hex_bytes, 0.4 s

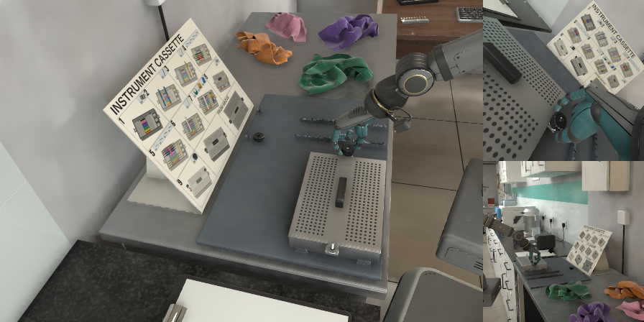R 177 580 657, 0 100 0, -95 0 30, 13, tips -1 20 104, 26 54 105, 5 38 58. Base. Camera 642, -7 67 74, 99 11 0

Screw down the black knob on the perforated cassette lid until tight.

800800800800800800FFF8868787FC7A47737DF800800800800800800
